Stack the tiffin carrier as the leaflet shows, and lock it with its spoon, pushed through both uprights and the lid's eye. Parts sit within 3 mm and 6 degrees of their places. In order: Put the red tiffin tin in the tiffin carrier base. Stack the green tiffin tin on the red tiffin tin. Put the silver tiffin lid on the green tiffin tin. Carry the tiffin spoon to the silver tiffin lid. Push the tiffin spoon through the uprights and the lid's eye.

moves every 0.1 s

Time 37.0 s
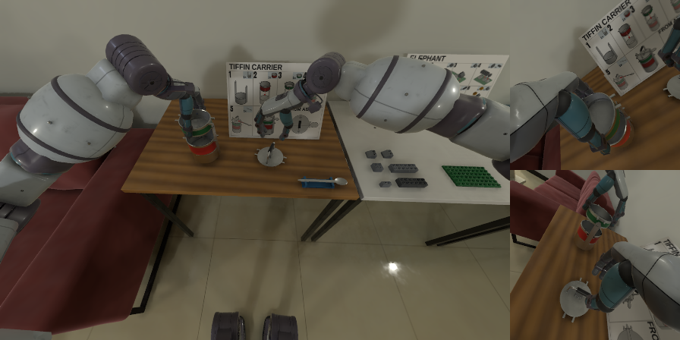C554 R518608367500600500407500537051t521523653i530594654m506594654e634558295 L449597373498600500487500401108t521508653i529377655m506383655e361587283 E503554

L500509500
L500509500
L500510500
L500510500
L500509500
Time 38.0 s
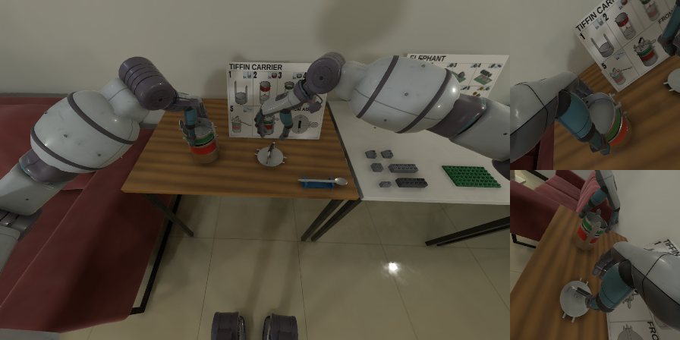C554 R518608367500600500407500537051t521523653i530594654m506594654e634558295 L449606373498600500487500401108t521508653i529377655m505383655e360590280 E503554

L500506500
L499505500e497498498
L499505500
L500503500
L500503500
L500503500t501485503
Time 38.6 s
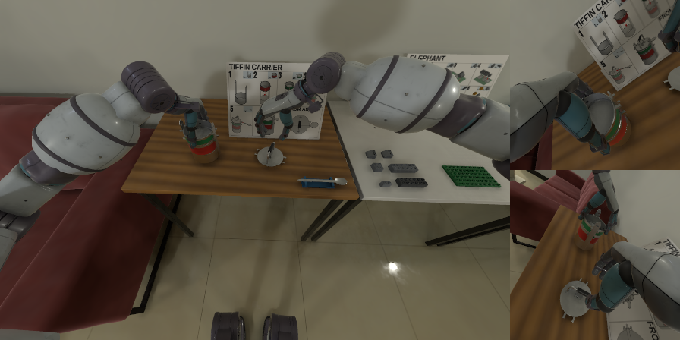C554 R518607367500600500407500537051t521523653i530594654m506594654e634558295 L449608373498600500487500401108t521508653i529377655m505383655e360590279 E503554

hold
hold
L501502499
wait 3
Lt500492502i500504501m500505500
Lt500501500i500501500m500501500
Li500499500m500499500
Lm500499500
Lt500498500i500499500m500499500
Lt500499500m500499500
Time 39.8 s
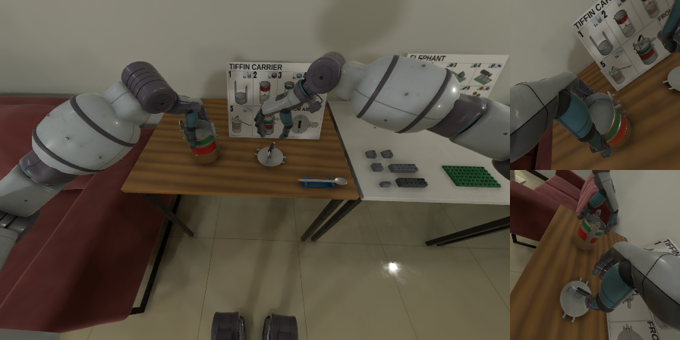C554 R518608367500600500407500537051t521523653i530594654m506594654e634558295 L449608373498600500487500401114t521511652i529373655m505381655e360590279 E503554

Lt501502499i500499500m500494500
Lt501503499i500498499m500491500
Li500497499m500490500
hold
Li501495499
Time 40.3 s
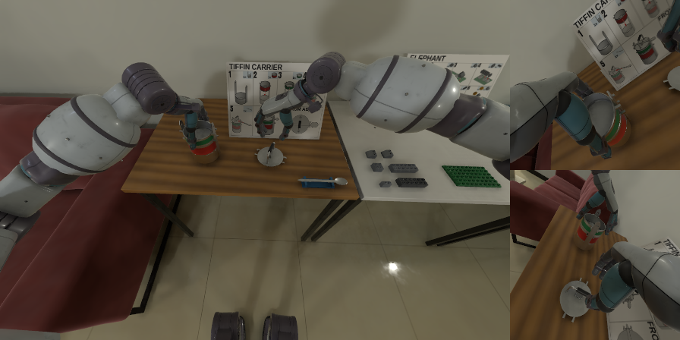C554 R518608367500600500407500537051t521523653i530594654m506594654e634558295 L449609372498600500487500401119t521514651i530371654m505370655e360590279 E503554

Li500498500
hold
hold
hold
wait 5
L500495500
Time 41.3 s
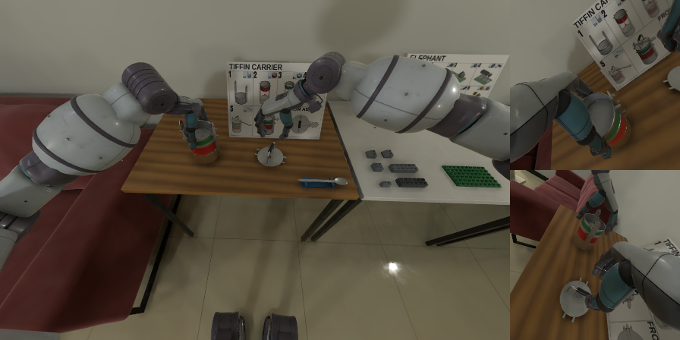C554 R518608367500600500407500537051t521523653i530594654m506594654e634558295 L449609372498600500487500401119t522514651i530372654m505370655e360590279 E503554

L500490500
L500486500
L500485501500500499500
L500483501
L500482500500501499500
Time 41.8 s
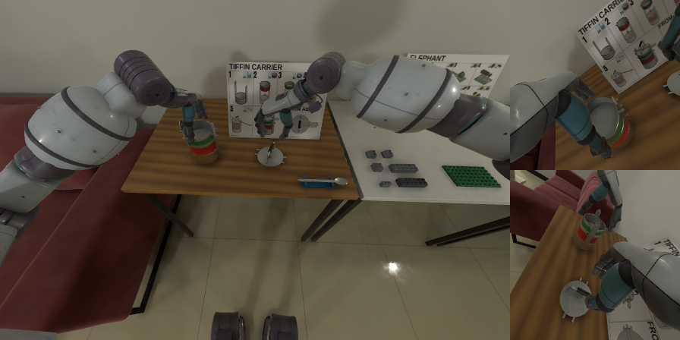C554 R518608367500600500407500537051t521523653i530594654m506594654e634558295 L449602373499600500487500401119t522514651i530372654m505370655e360588281 E503554

L499480500
L497480500
L491483501501500499500
L485488502502501499500
L479494502502501499500
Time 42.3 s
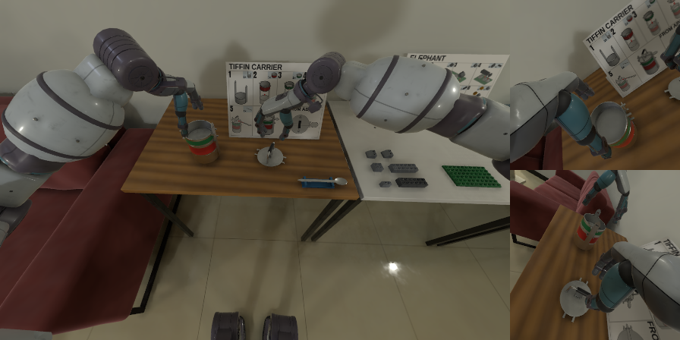C554 R518608367500600500407500537051t521523653i530594654m506594654e634558295 L446593373500600502486502401119t522514651i530372654m505370655e358584281 E503554

L475498502503501499500
L471500503504501499500
L471500503504502500500e479487475
L471500502504502500500
L471499502504502499500
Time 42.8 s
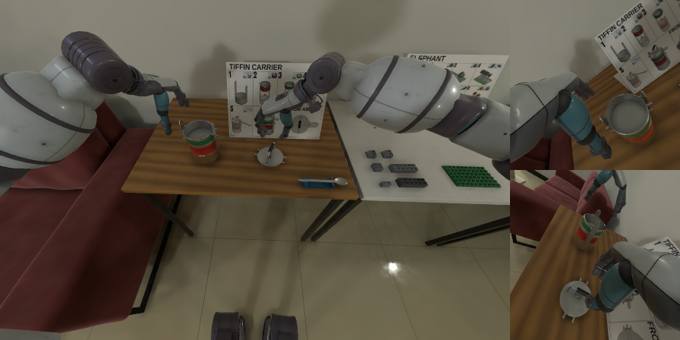C554 R518608367500600500407500537051t521523653i530594654m506594654e634558295 L432592375501600508483508402119t522514651i530372654m505370655e348579270 E503554

L471501502504501499500
L472502503505501499500
L479508503507502498500
L486514504508503498500
L491519505509503498500
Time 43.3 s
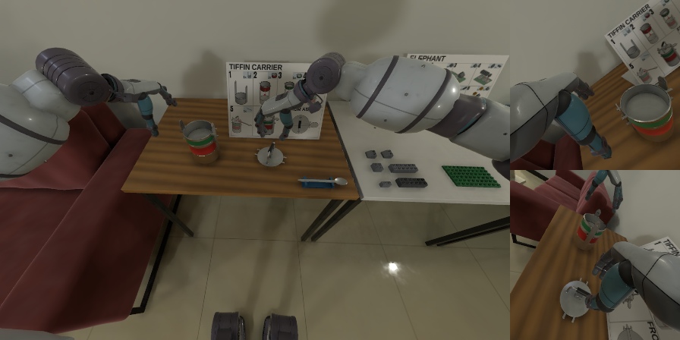C554 R518608367500600500407500537051t521523653i530594654m506594654e634558295 L420595377504598518480519404119t522514651i529372654m505370655e340574257 E503554

L494520505510503498500
L496520504511503498500
L497519504511503497500
L497520504510503497500
L496519504509502497500
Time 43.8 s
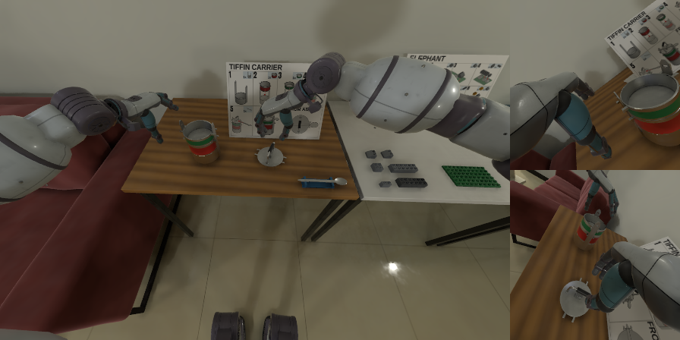C554 R518608367500600500407500537051t521523653i530594654m506594654e634558295 L418605380510593535476536410119t522514651i529372654m505370655e337575246 E503554

L497518503509502498500
L498518503509503498500
L498516504508503498500
L498515504507502497500e502510491
L498513503507502497500
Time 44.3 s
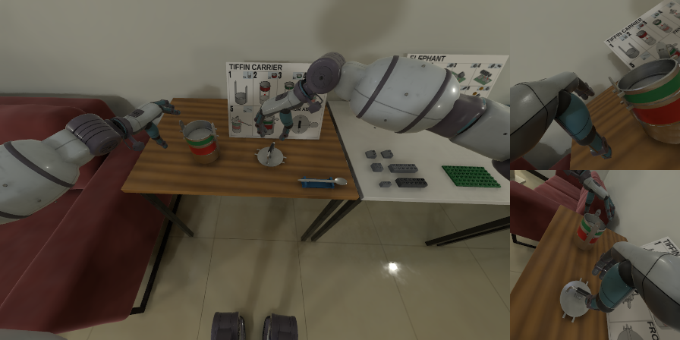C554 R518608367500600500407500537051t521523653i530594654m506594654e634558295 L417613383515587547474550417119t522514651i529372654m505370655e337580240 E503554

L498512503506502498500
L498510503505501498500
L499509502504501499500
L500506501503501499500
hold
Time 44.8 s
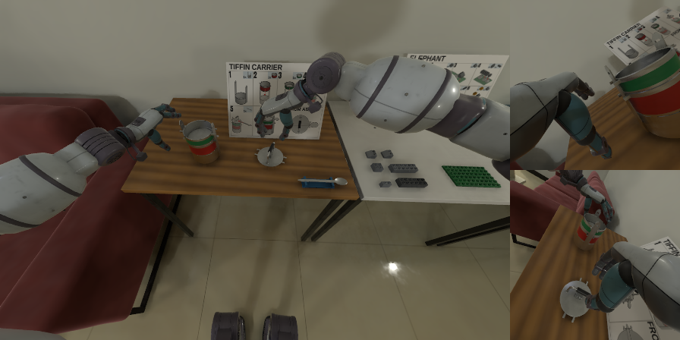C554 R518608367500600500407500537051t521523653i530594654m506594654e634558295 L417618384519582554473557422119t522514651i529372654m505370655e339585237 E503554

hold
hold
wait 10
R500504500t500503500i500498500m500498500
R500508499t500505500i500496500m500496500
R500512499i500496500m500496500
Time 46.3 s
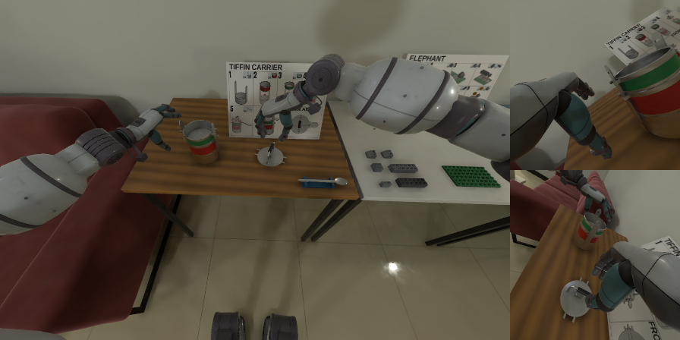C554 R518609367500600500407500537047t521525653i530592654m506592654e634559295 L417618384519582554473557423119t522514651i529372654m505370655e339586237 E503554

R500513500t500504500i500496500m500496500
R500515500t500503500i500496500m500496500
R500517500t500503500i500496500m500496500
R501518499t500501500i500499500m500500501
R501517499t500508498i500495499m500498499e501505498
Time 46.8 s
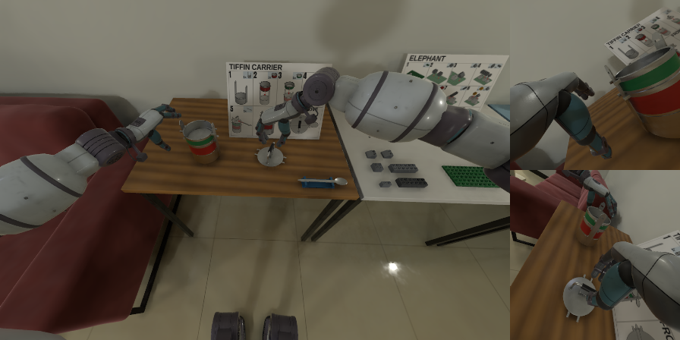C554 R518617367500600499407500537036t522529653i530586654m506586654e634563294 L417618384519582554473557423119t522514651i529372654m505370655e339586237 E503554

R501515500t500501500i500499500m500499500e501503498
R500514500t500504500i500498500m500498500
R500512500t500497501i500502501m500500501
R500511499t500502500i500499500m500499500
Rt500498500i500501500m500501500
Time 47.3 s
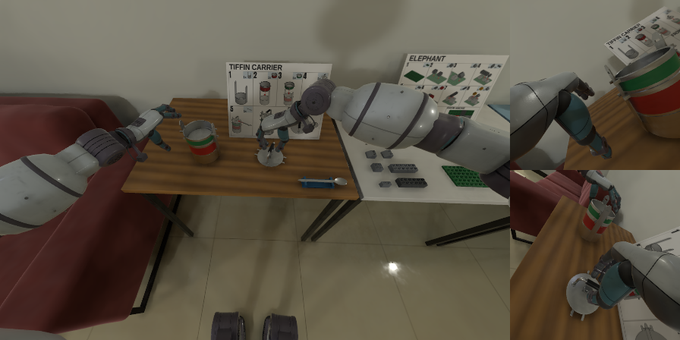C554 R518624367500600500407500537032t522532653i530585654m506585655e634565293 L417618384519582554473557423119t522514651i529372654m505370655e339586237 E503554

hold
R500500500
hold
Rm500499500
Rt500503500i500497500m500496500
Rt500504500i500496500m500495500
Rm500495500
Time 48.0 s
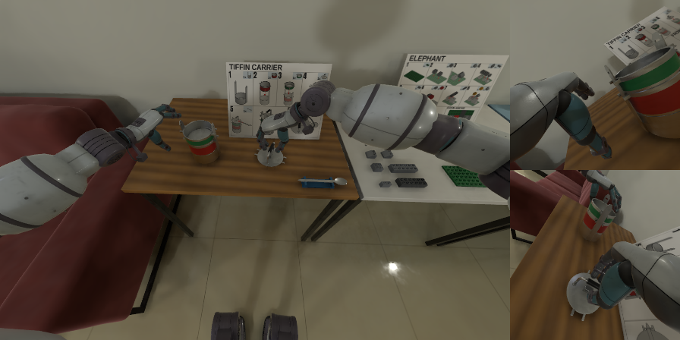C554 R518625367500600500407500537031t522532653i530584654m506584654e634565293 L417618384519582554473557423119t522514651i529372654m505370655e339586237 E503554

Rt500503500i500496500m500495500
Rt500503500i500496500m500495500
Ri500496500m500495500
Rt500503500i500496500m500495500
Rt500503500i500496500m500495500
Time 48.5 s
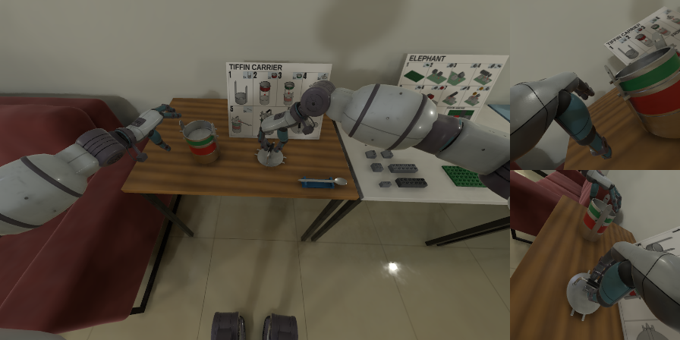C554 R518625367500600500407500537019t522537653i530578654m506576655e634565293 L417618384519582554473557423119t522514651i529372654m505370655e339586237 E503554

Rt500503500i500496500m500495500
Rt500503500i500496500m500495499
Rt499503500i500496500m500499499
Rt499499500i500496500
Rt500501500i500499500m500499500
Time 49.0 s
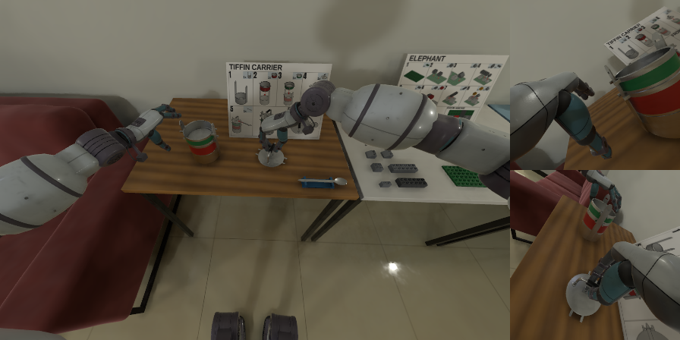C554 R518625367500600500407500537012t522540653i530572655m506572654e634565293 L417618384519582554473557423119t522514651i529372654m505370655e339586237 E503554

Rt501508498i500496498m500497499
Rt502516496i500492497m500495498
Rt502519494i499489496m500494497
hold
Rt501518494m501493497
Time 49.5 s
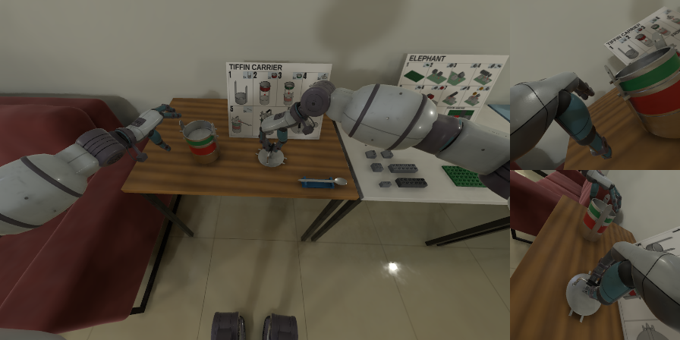C554 R518625367500600500407500537008t522542653i529571654m505570654e634565293 L417618384519582554473557423119t522514651i529372654m505370655e339586237 E503554

hold
hold
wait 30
R500494500
R500488500
R500483500
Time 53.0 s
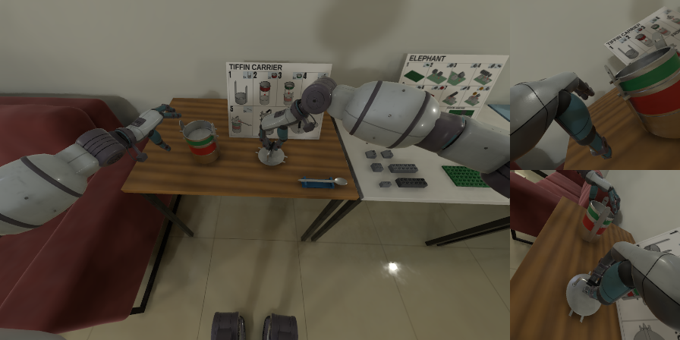C554 R518622367500600500407500537008t522542653i529571654m506570654e634564293 L417618384519582554473557423119t522514651i529372654m505370655e339586237 E503554

R500481500
R499479500
R499478500
R499475500e501486503
R499472501e502484503
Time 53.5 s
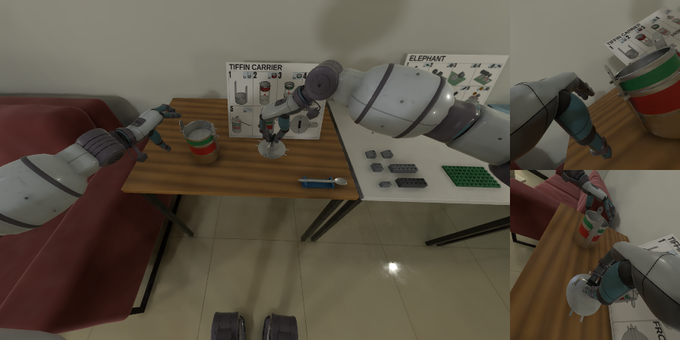C554 R517610367500600500407500538008t522542653i529571654m506570654e634560294 L417618384519582554473558423119t522514651i529372654m505370655e339586237 E503554

R499471500
R498471500
R495470501500499500500
R491471501
R485473501500498500500
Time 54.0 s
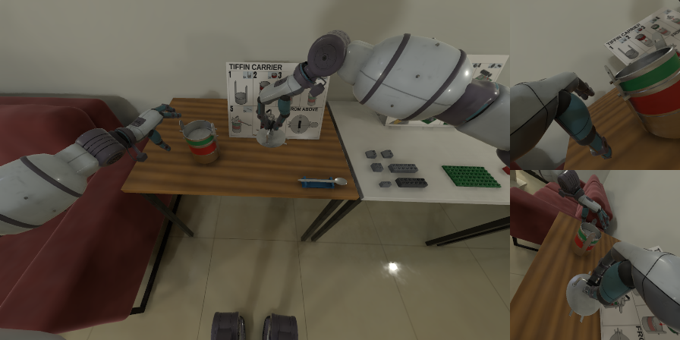C554 R515595367500600500407500537008t522542653i529571654m506570654e633553297 L417618384519582554473557423119t522514651i529372654m505370655e339586237 E503554

R481472502500497500500e486486515
R478473502500496500500e484485516
R477473502500497500500
R476472502500497500500
R476472503500497500500
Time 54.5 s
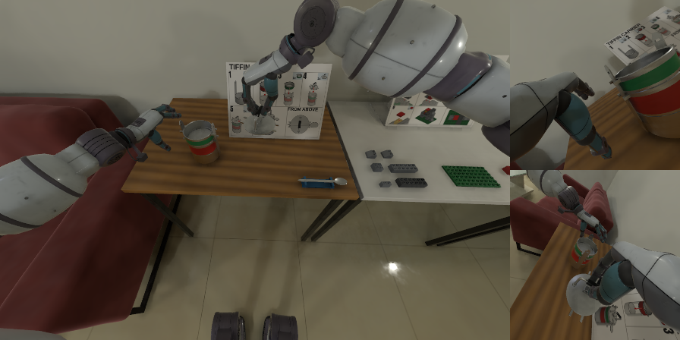C554 R503581368500600500405500531008t522542653i529571654m506570654e625547305 L417618384519582554473557423119t522514651i529372654m505370655e339586237 E503554

R475475503500496500500
R473478503500496500500
R469485502500497500500e475489517
R467493501500497500500e475492516
R465498500500497500500e474497515
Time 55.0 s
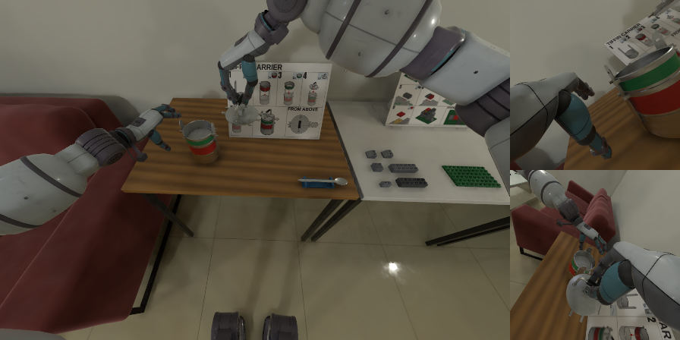C554 R488573369500600500403500525008t522542653i529571654m506570654e613542313 L417618384519582554473557423119t522514651i529372654m505370655e339586237 E503554

R465500501500497500500e472499515
R465500501500497500500e472499514
R466500502501497500500e472499513
R466499502501497501500e472498512
R466500502
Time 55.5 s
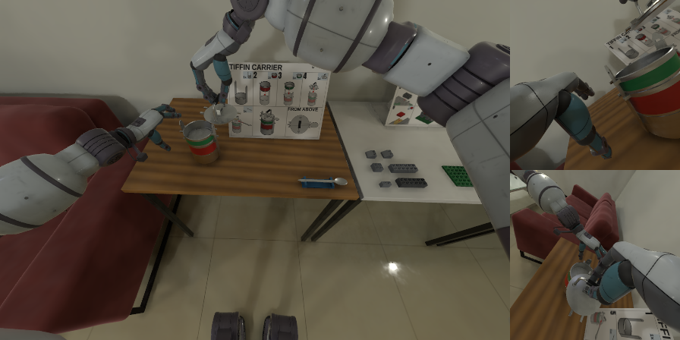C554 R470573371500600500402500520008t522542653i529571654m506570654e598541321 L417618384519582554473557423119t522514651i529372654m505370655e339586237 E503554

R468500501500498500500
R470499501500498500500
R472499501501497500500
R474499501
R477500500501498501500e479499506
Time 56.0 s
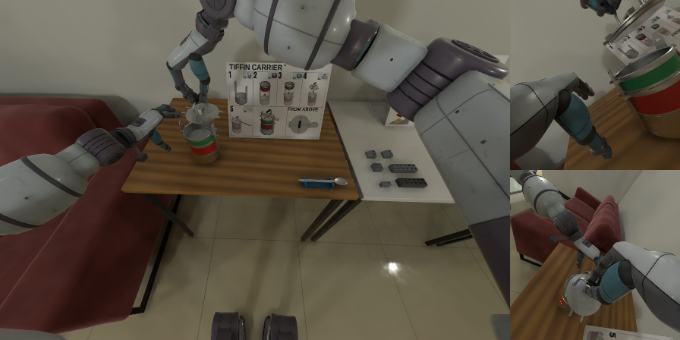C554 R457573371501600500401501516008t522542653i529571654m506570654e584541326 L417618384519582554473557423119t522514651i529372654m505370655e339586237 E503554

R479502500500498501500e484498504
R484505500e487500503
R489507500
R494510500
R496510501 L500500500
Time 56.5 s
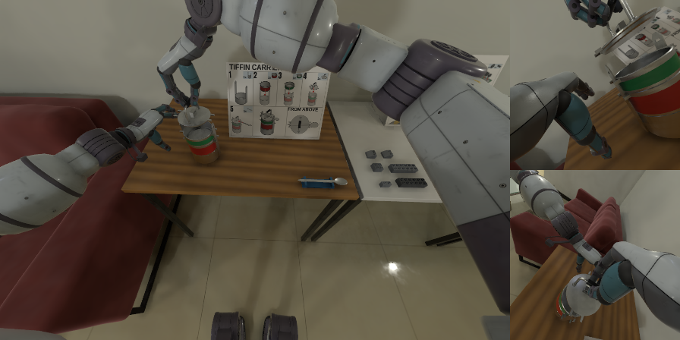C554 R449577371500600500401500515008t522542653i529571654m506570654e578542327 L417618384519582554473557423119t522514651i529372654m505370655e339586237 E503554

R498506500
R499502500500499500500
hold
hold
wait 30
R500501500500499500500
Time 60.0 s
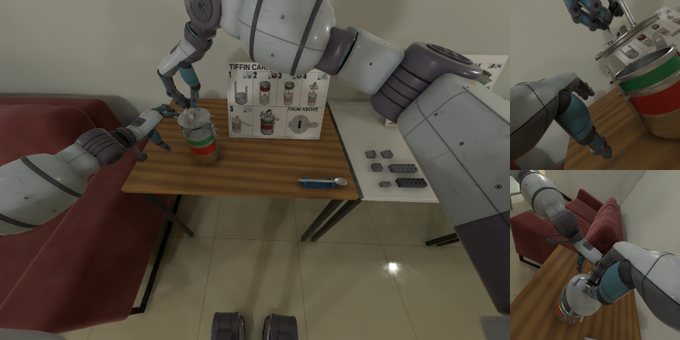C554 R449578371500600500401500514008t522542653i529571654m506570654e577543327 L417618384519582554473557423119t522514651i529372654m505370655e339586237 E503554

R500503500500498500500
R500504500500498500500
R500504500499497500500
R500503500499497500500
R500503500499497500500t501517495i501489496m500493497
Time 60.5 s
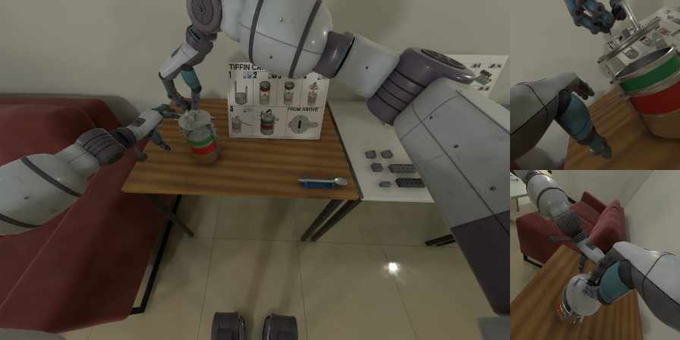C554 R449580371500600499400500509008t522542653i529571654m506570654e576545327 L417618384519582554473557423119t522514651i529372654m505370655e339586237 E503554

R500503500
R500503501
R500504501
R500506500
R500508499
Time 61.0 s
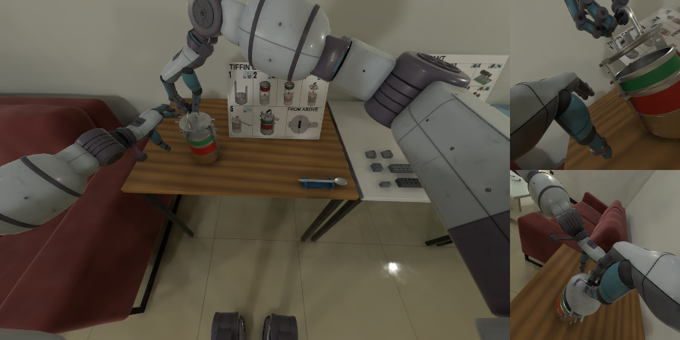C554 R449582372500600498400500508008t522542653i531571654m506571654e576546327 L417618384519582554473557423119t522514651i529372654m505370655e339586237 E503554

R500508499
R500508500
R500508500
R501508501
R501508500
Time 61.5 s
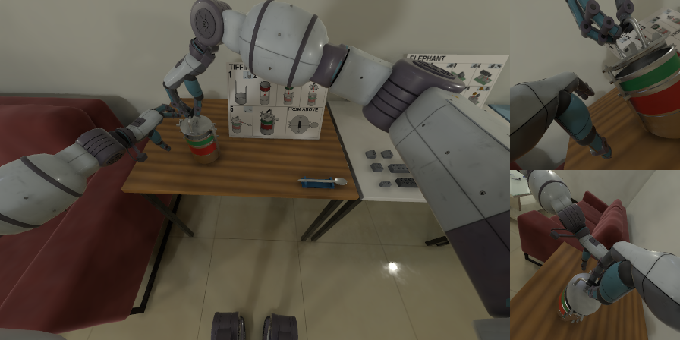C554 R449587372500600498400500508008t522542653i531571654m506570654e576549327 L417618384519582554473557423119t522514651i529372654m505370655e339586237 E503554

R500508500
R499508499e501501500
R499507500
R500506500
R500504500
